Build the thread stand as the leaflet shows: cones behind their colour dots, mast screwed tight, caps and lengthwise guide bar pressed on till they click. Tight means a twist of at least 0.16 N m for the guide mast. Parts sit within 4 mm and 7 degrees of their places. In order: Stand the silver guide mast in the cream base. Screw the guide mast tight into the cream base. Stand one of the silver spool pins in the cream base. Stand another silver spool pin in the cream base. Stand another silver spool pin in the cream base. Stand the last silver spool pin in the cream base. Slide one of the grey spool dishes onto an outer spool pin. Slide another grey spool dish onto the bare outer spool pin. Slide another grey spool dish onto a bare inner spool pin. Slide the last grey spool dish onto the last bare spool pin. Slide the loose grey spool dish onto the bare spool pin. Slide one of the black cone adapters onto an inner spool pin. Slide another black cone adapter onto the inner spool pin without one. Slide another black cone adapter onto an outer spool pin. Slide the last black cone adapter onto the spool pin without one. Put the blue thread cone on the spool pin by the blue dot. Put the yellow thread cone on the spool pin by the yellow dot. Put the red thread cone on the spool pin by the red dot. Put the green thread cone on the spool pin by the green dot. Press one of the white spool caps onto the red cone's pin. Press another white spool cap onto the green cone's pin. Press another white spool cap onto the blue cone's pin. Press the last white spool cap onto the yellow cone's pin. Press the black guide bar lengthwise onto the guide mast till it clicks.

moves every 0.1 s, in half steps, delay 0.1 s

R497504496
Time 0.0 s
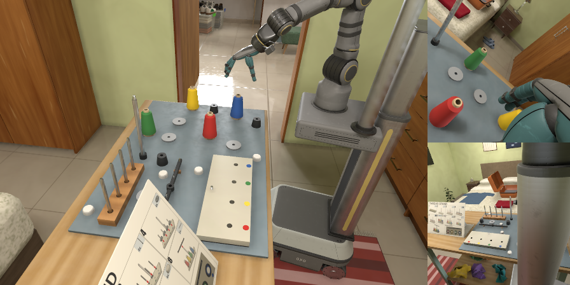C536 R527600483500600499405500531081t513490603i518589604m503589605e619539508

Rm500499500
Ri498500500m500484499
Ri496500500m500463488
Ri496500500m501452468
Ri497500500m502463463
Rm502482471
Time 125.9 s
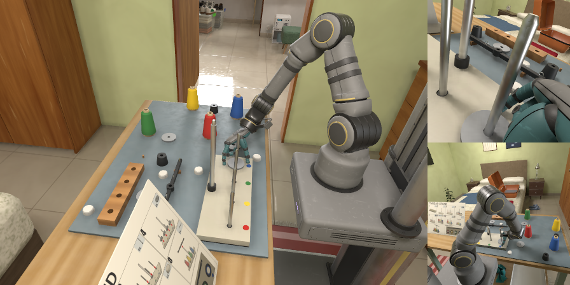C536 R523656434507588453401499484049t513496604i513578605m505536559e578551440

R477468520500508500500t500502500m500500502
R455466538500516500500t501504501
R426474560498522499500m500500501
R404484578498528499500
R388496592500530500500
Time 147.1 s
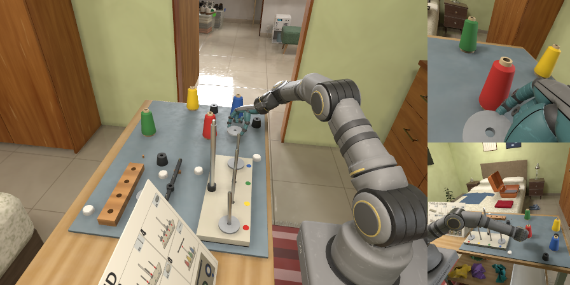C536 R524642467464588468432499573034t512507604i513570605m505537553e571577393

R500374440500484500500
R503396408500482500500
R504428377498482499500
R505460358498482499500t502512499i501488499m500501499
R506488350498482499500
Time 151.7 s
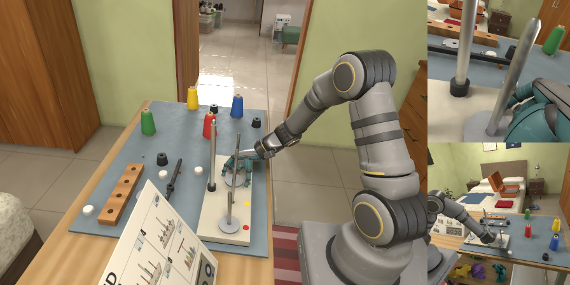C536 R521655413473588461417499556050t512496604i512580605m505537560e572554375

R500418500500512500500t501502500
R500390500500518500500t501503500m500500501
R501370498500522500500t501502500
R499356497500524500500
R499348497500524500500
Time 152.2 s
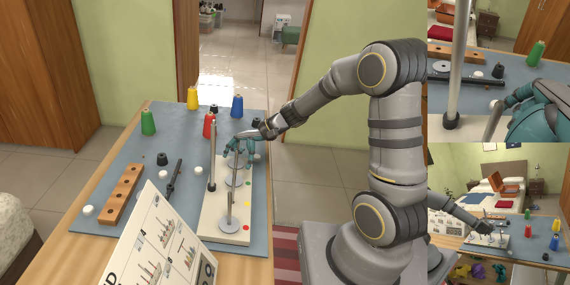C536 R521634413469588464423499564048t512498604i512580605m505537562e575545362

R501346498499526502500
R499344497499526502500
R491344496500526500500
R478348494500526500500
R448362488498526499500
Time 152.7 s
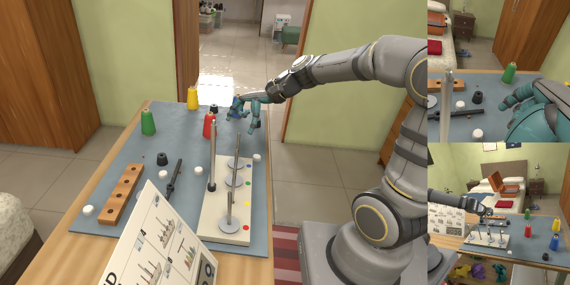C536 R520601412463588470435498576049t513497604i512580605m505537562e582539341

R416384481498526499500
R382420473500526500500
R357452468499528502500
R343480466501528503500
R337498465501528503500
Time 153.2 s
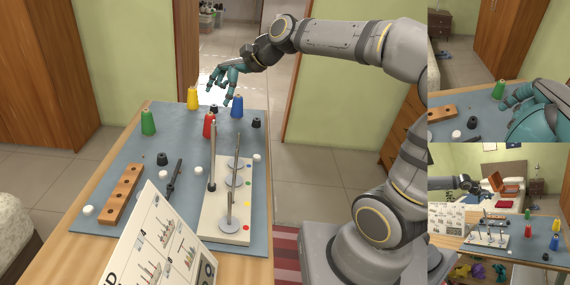C536 R501581408459588477450500586049t513497604i512580605m505537562e583538335

R333512463501526503500
R333524463500526504500
R343552466500526504500
R361584470501526503500
R393622477501528503500
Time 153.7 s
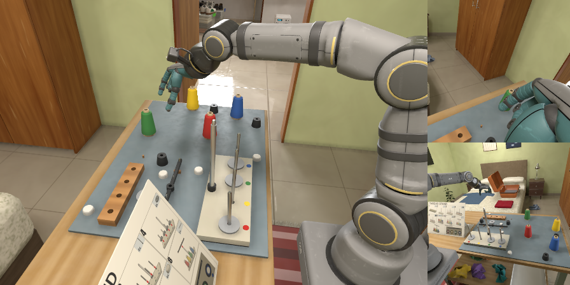C536 R470583402455588484466500594049t513498604i512580605m505537562e572540346

R428652483501528503500
R461672490502526501500
R483680494500526500500
R495684496500526500500
R499682497500526500500e426540493
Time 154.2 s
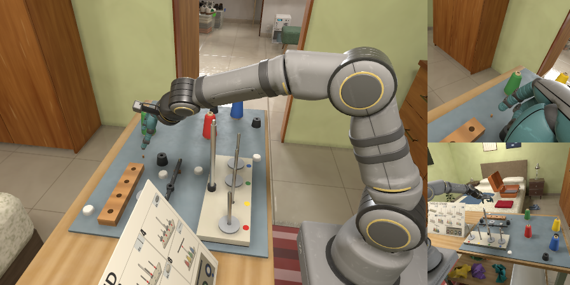C536 R458610400453588493483499599049t513498604i512580605m505537562e557546350

R502678496500526500500e420548490
R501672498500524500500
R501654498502522501500
R501634498502520501500
R501606498502516501500
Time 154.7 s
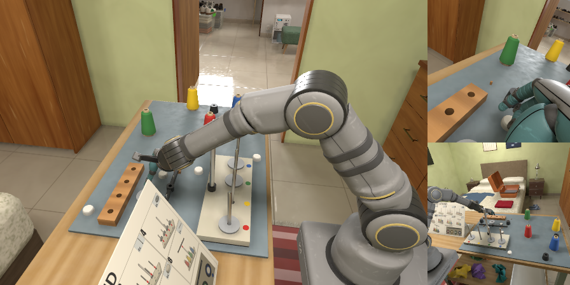C536 R458642399453588500499499600049t513498604i512580605m505537562e542555348

R500582500500512500500
R502554501
R502534501
hold
hold
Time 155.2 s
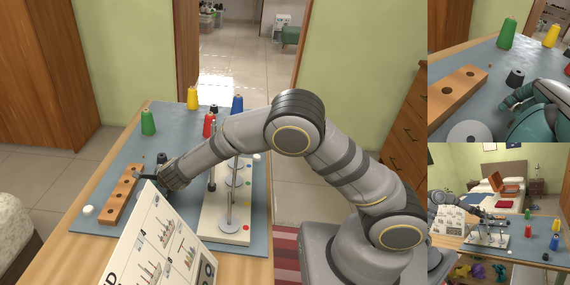C536 R458653399453588504506499600049t513498604i512580605m505537562e534563346

hold
hold
R491522500
R482534500
R475548501499500502500
R472554502t500505500i500497500
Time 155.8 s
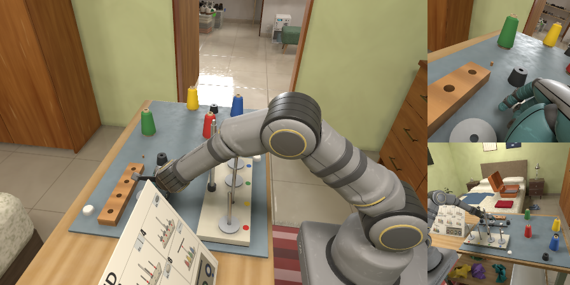C536 R457655399453588504506499600049t513498604i512580605m505537562e533564346

R479554503t500507500i500494500
R486548502
Rt500506500i500494500
Rt500506500i500494500
R500516500i500494500
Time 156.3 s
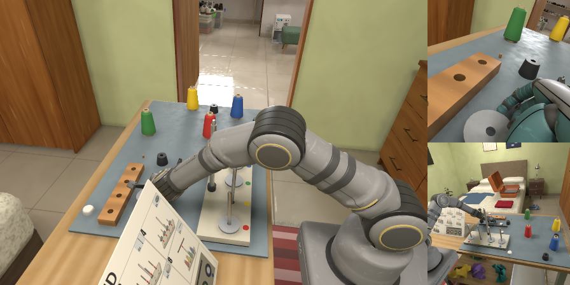C536 R453662399452588503506499600038t513504604i512573605m505537562e529571346

Rt499506500i500494500
Rt499501500i500498500
Rt499505500i500494500m500500499
Rt500510500i501490499m500500497
Rt499512500i501489499
Rm500500497
Rt499514499i501489499m500500497
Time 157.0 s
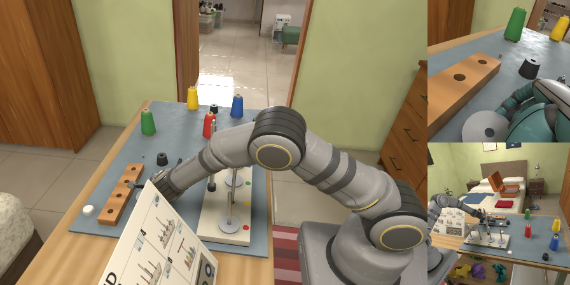C536 R453662399452588503506500600034t514506604i513569605m505537559e529571346

hold
hold
R499496502m500500497
R499474502503496499500
R499440502502490501500
R502412501500484500500i501488499m500500498e551436518
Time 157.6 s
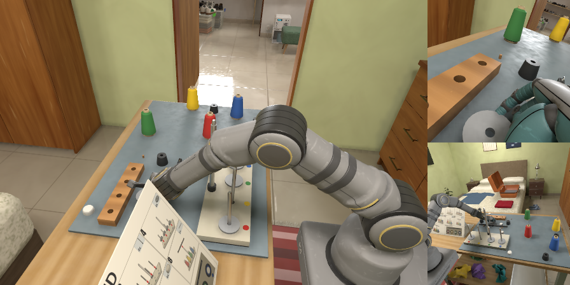C536 R453660400452588503505499600034t513507604i513569605m505537555e529570346

R501382503500478500500
R501360503500472500500
R501344503500470500500
R501338503500468500500t502513500m500501499
R501334503500468500500
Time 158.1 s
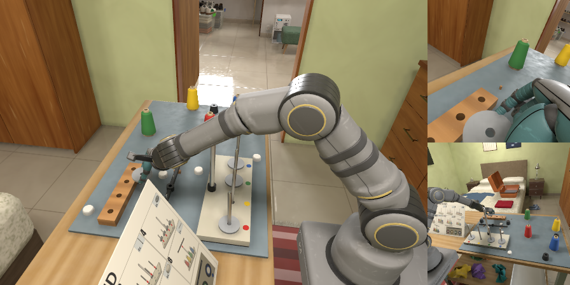C536 R453636400452588496491499600033t512507604i513569605m505537553e542556350

R501334503500468500500
R504334497500466500500
R511338492500466500500
R529348472500466500500
R552364452500466500500
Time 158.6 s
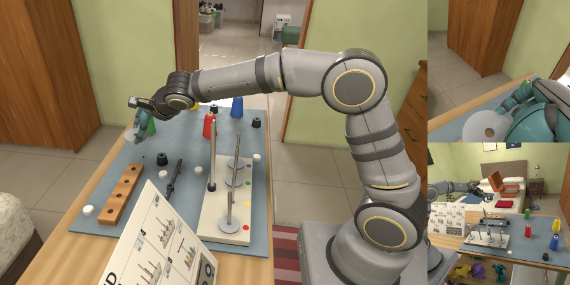C536 R454601399453587487470499596034t513507605i513569605m505538552e557547354

R581398426500466500500
R604436406501466498500
R621474397499466497500t499509498i500491499
R631498404499468497500t499499500i499502501m500499510
R600510435499476497500t499502500i499500501
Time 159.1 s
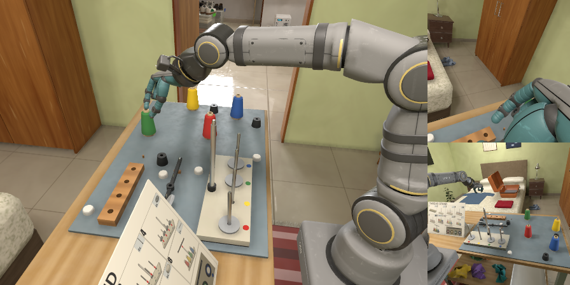C536 R470579385457587477450498587014t514520604i514556604m505538552e575539341

R560512467i499500501
R525514490498494499500t499503501
R507514499t500503500i500496500m500500501
Rt500504500i500496500
Rt500505500i500496500
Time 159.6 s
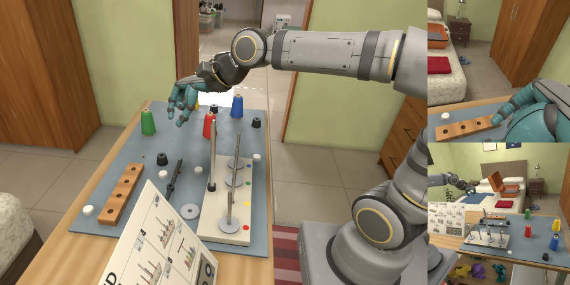C536 R482579377460588472441499581011t513523604i513555605m505537562e584539328

R499502502i500496500
Rt500504500i501496500
Rt500504500i501496500
Rt500504500i501496500
Rt500504500i500496500
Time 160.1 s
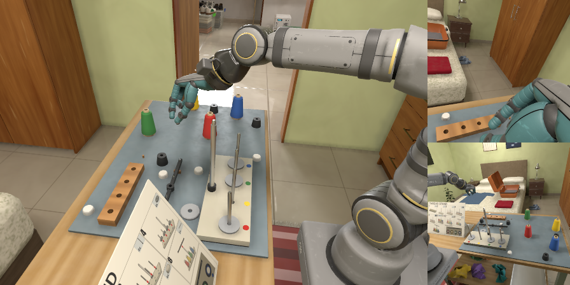C536 R482578377461588472441499581002t513528604i514549605m505537562e584539328

Rt500504500i500496500
Rt499504500i500496500
R499506502t499504500i500496500
R500498500t500502500i500498500
R500492500t501506498i501493498m500500499
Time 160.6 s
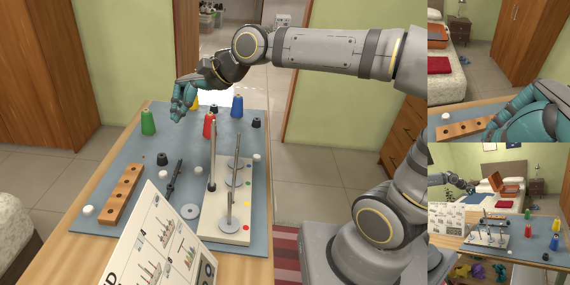C536 R482578377461588472441499581000t512533605i514544606m505537562e584539328

R499490502t501510496i502489496m500500497
R499496502t501512495i502487495
Rt501512496m500500497
Rm500500497
hold
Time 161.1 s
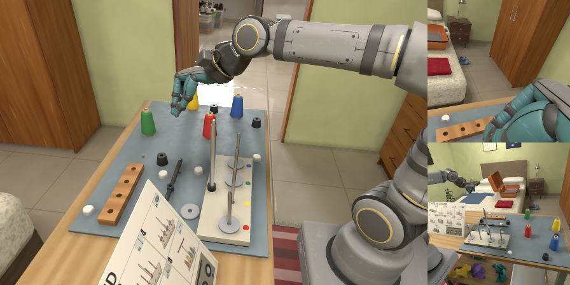C536 R483574377461588472441499581000t512534604i514542605m505537559e584539328

Rt502510497i502492497m500500497
Ri501493497
Rt502509497m500500498
Rt501506499i500497499m500501500 B500499500
Rt501503500i500501501m500500503 B500494500
Rm500500504 B500484500
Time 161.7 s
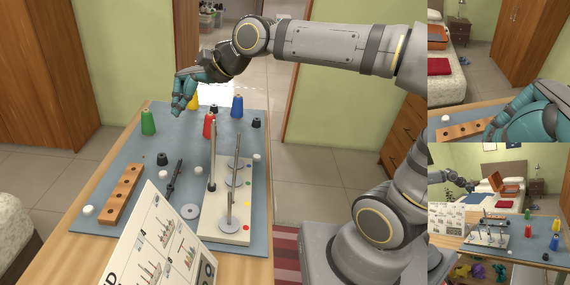C536 R483574377461588472441499581000t512533605i514541605m505537555e584539328

Rt502510497i501494498m500499504 B500473500
Rt501511496i501490496m500500501 B500463500
Rm500500498 B500454500
Rt501508497i501491497 B500446500
Rt502512496i502489496m500500497 B500440500
